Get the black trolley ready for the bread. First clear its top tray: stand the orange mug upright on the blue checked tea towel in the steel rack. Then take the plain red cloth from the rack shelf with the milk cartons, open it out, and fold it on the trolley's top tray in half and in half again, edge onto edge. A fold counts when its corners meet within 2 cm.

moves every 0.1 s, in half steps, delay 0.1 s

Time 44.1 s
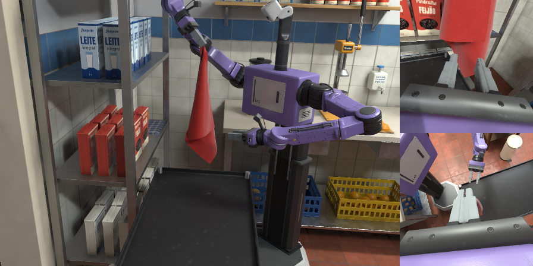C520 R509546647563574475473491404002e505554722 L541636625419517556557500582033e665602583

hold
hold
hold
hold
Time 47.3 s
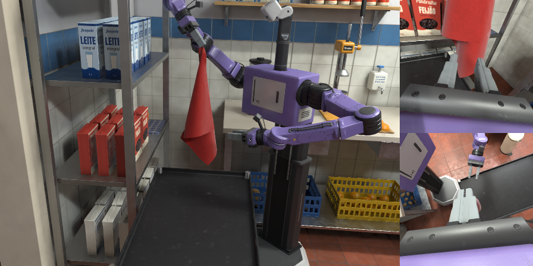C520 R508546647555580477474491404002e507552722 L541636625419517556557500582033e665602583

R494506499511498539500
R490504500511500541500e547464490
R488504500509500541500e550464493 L500500500
R488502500509498541500e544470496
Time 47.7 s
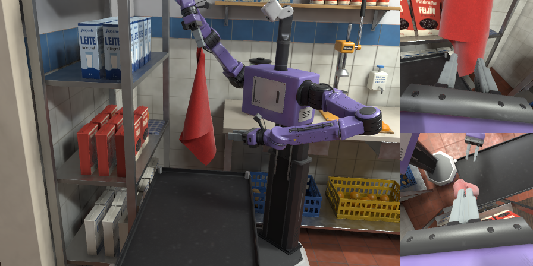C520 R507547647534593483477491403002e515545719 L541636625419517556557500582033e665602583

R490502500509498541500e538476495
R490502500512498543500e532480496
R488502500510500543500
R487500498509498541500
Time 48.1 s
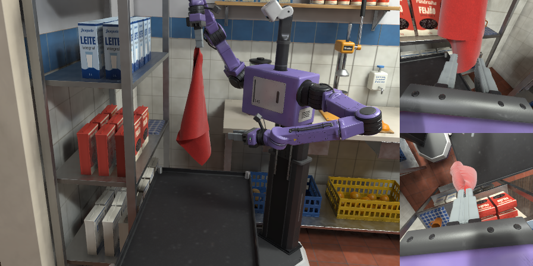C520 R505548647508599490480492402002e522540719 L541636625419517556557500582033e665603583

R488498500509498541500
R490498500511498541500
R490498500511500541500
R489498498509498541500
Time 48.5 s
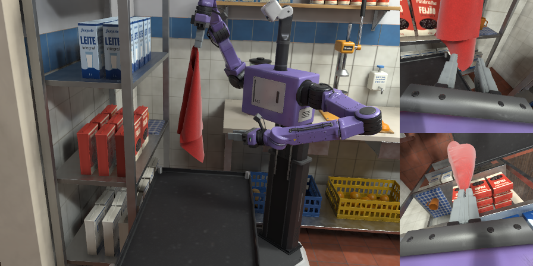C520 R502548647482598496483493402002e527538719 L541636625419517556557500582033e665602583

R489498498509498541500
R490496500509498541500
R490496500509498541500
R490494500509498541500
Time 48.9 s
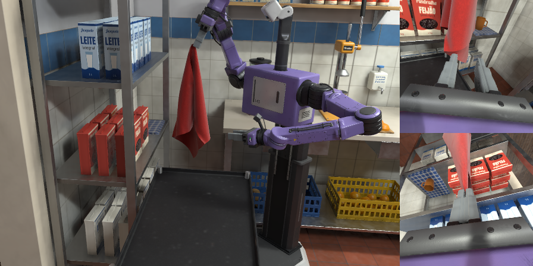C520 R500547647457590502486495401002e530535720 L541636625419517556557500582033e665602583

R491494497511498541500
R491494497511500539500
R493494497509500537500
R494494499508500533500
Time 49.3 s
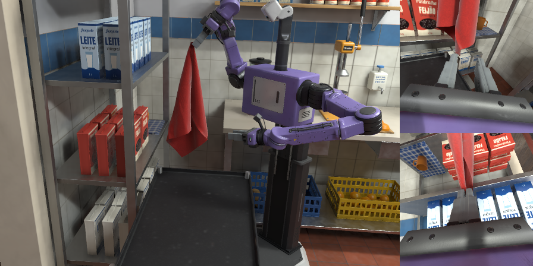C520 R498546646435576507487499401002e534533721 L541636625419517556557500582033e665602583

R496496501506498521500
hold
hold
hold
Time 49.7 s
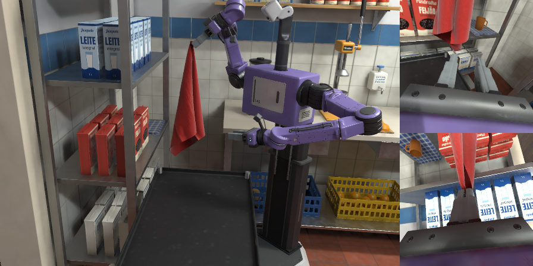C520 R498546646426567509488500401002e536532722 L541636625419517556557500582033e665602583

hold
hold
hold
hold
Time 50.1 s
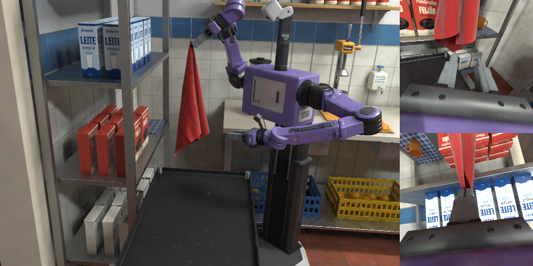C520 R498546646426567509488500401002e536532722 L541636625419517556557500582033e665602583

hold
hold
hold
hold
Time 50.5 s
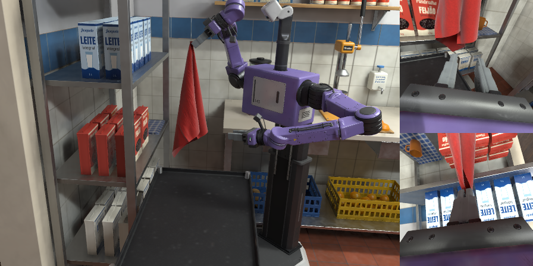C520 R498546646426567509488500401002e536532722 L541636625419517556557500582033e665602583

hold
hold
hold
hold
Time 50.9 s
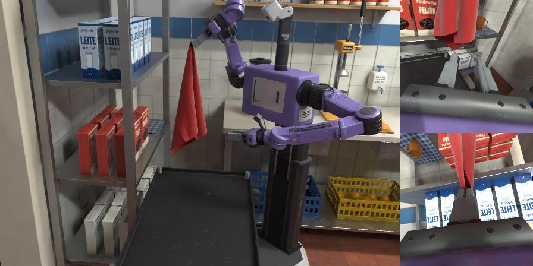C520 R498546646426567509488500401002e536532722 L541636625419517556557500582033e665602583

hold
hold
hold
hold
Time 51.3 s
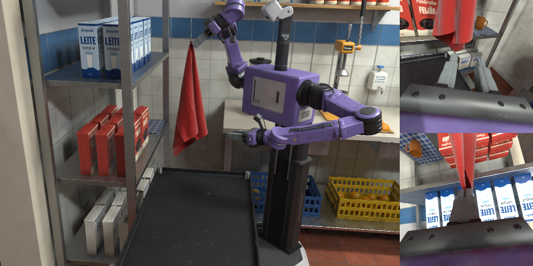C520 R498546646426567509488500401002e536532722 L541636625419517556557500582033e665602583

hold
hold
hold
hold
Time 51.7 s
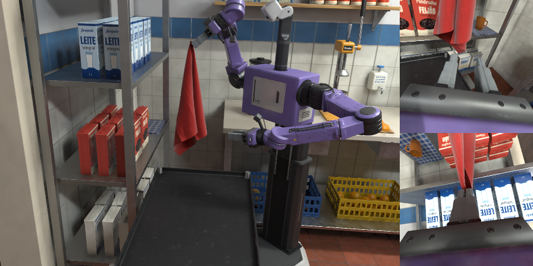C520 R498546646426567509488500401002e536532722 L541636625419517556557500582033e665602583

hold
hold
hold
hold
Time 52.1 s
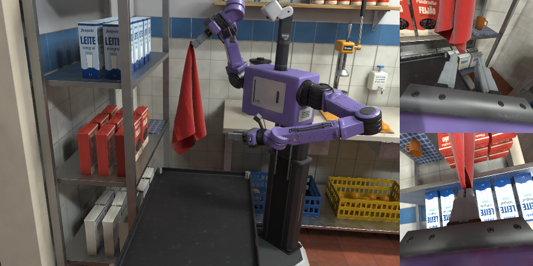C520 R498546646426567509488500401002e536532722 L541636625419517556557500582033e665602583

hold
hold
hold
hold
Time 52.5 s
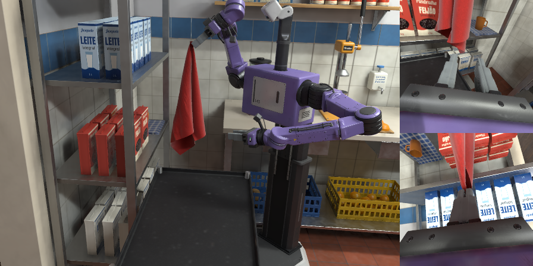C520 R498546646426567509488500401002e536532722 L541636625419517556557500582033e665602583

hold
hold
hold
hold
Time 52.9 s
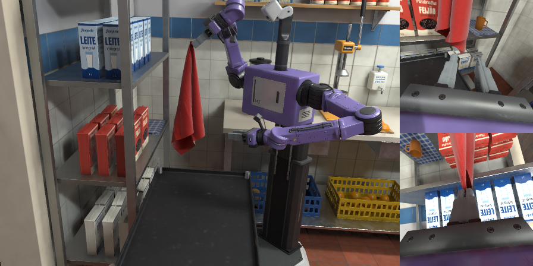C520 R498546646426567509488500401002e536532722 L541636625419517556557500582033e665602583

hold
hold
hold
hold
R501500504495510495500
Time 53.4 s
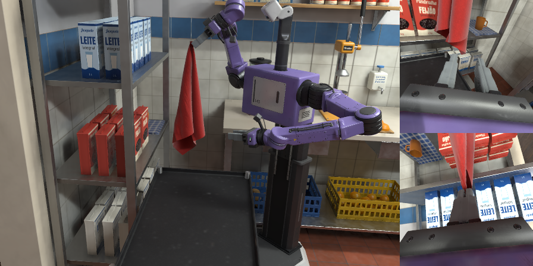C520 R498546646426567509488500401002e536532722 L541636625419517556557500582033e665602583

R501502508488522490500
R502504510485530484500
R502504510485532482500
R504504509485532482500
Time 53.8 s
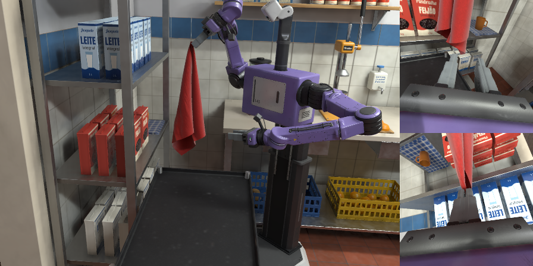C520 R498546647433573514475495403002e537533720 L541636625419517556557500582033e665602583

R504504509482534481500
R504504511480534481500
R504504511482534481500
R504504509482534481500
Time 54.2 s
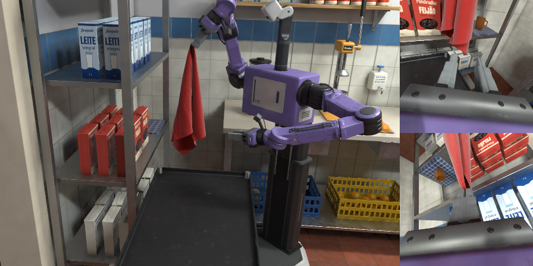C520 R499547649446582518453488412002e537534717 L541636625419517556557500582033e665602583

R503504508482534481500
R505504507482536481500
R505502507482536481500
R505502507482534481500e501502494
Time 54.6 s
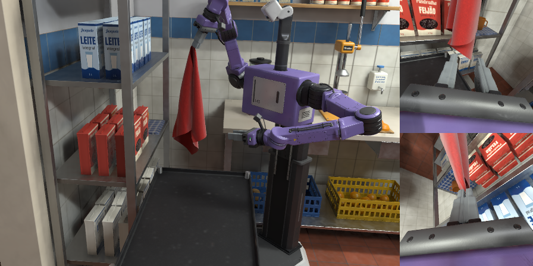C520 R500548651461590519433486427002e537535714 L541636625419517556557500582033e665602583

R505502507482534481500e498502498
R505502507482534481500e494500503
R505502507482534481500e493500505
R503502508482534481500e488500510
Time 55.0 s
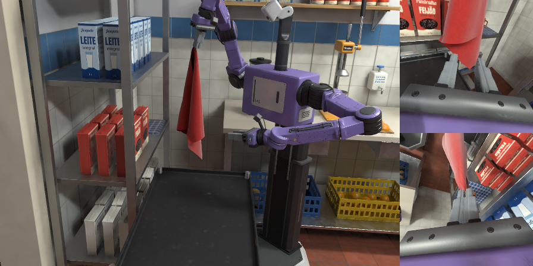C520 R501548652476596515417488445002e536536714 L541636625419517556557500582033e665602583

R503502508482534481500
R503502506482534481500
R505502505483532483500
R505500505485530482500
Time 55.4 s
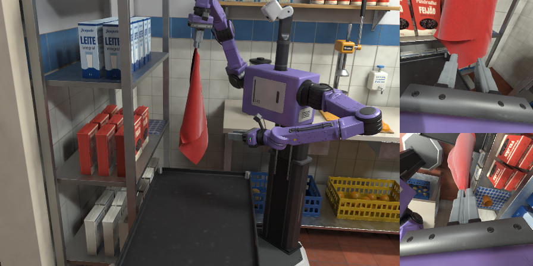C520 R501549653491599507406494466002e533536716 L541636625419517556557500582033e665602583

R503500504485528484500
R502500502490518490500
R502500502495508495500
hold
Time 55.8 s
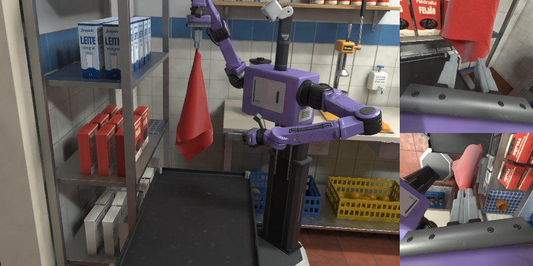C520 R502549653500600500402500481002e527537721 L541636625419517556557500582033e665602583

hold
hold
hold
R498500500
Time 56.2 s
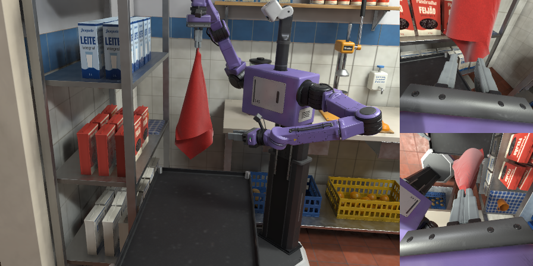C520 R502549653500600500402500481002e527537721 L541636625419517556557500582033e665602583

hold
hold
hold
hold
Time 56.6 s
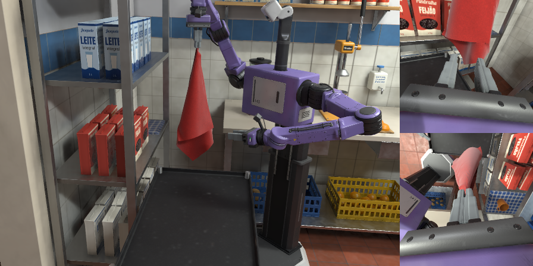C520 R502549653500600500402500481002e527537721 L541636625419517556557500582033e665602583

hold
hold
hold
hold
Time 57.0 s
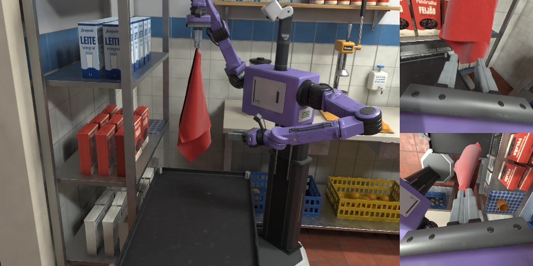C520 R502549653500600500402500481002e527537721 L541636625419517556557500582033e665602583

hold
hold
hold
hold
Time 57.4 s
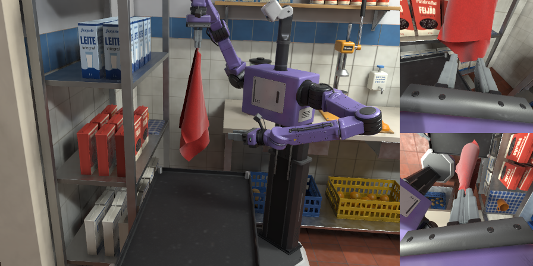C520 R502549653500600500402500481002e527537721 L541636625419517556557500582033e665602583

hold
hold
hold
hold
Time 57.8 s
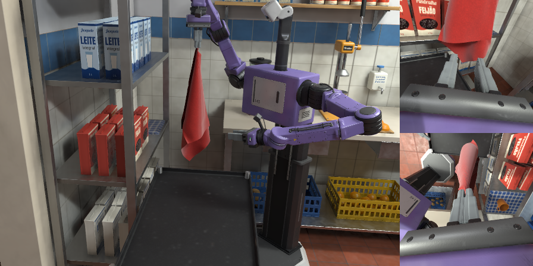C520 R502549653500600500402500481002e527537721 L541636625419517556557500582033e665602583

hold
hold
hold
hold
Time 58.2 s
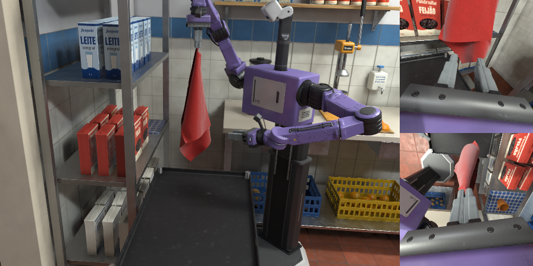C520 R502549653500600500402500481002e527537721 L541636625419517556557500582033e665602583

hold
hold
hold
hold
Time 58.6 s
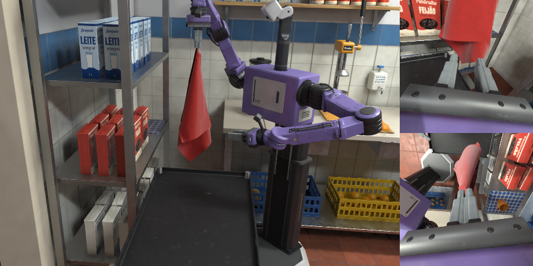C520 R502549653500600500402500481002e527537721 L541636625419517556557500582033e665602583

hold
hold
hold
hold
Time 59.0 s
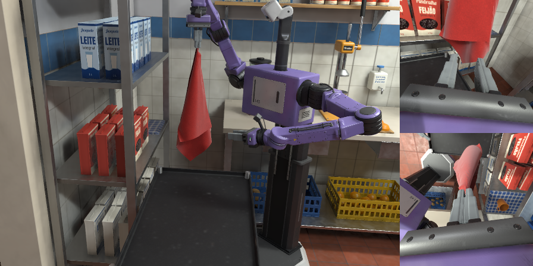C520 R502549653500600500402500481002e527537721 L541636625419517556557500582033e665602583

hold
hold
hold
R500500500500512500500
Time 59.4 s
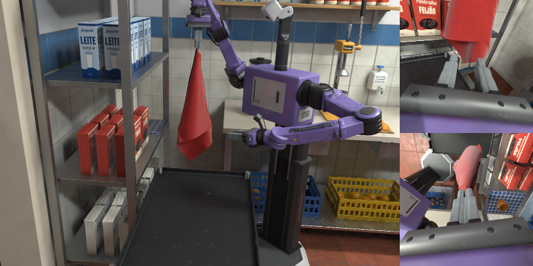C520 R502549653500600500402500481002e527537721 L541636625419517556557500582033e665602583

R500500500500524500500
R500500500500534500500
R500500500500536500500
R500500502500538500500
